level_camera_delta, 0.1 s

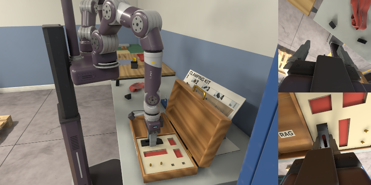R 49 526 646, 0 100 0, 18 0 -98, 30. L -258 319 1468, 0 100 1, 59 1 -81, 94. Base. Camera 572, -1 40 91, 100 1 0

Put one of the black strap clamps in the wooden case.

R498502501501500501517 L500500500500500500500
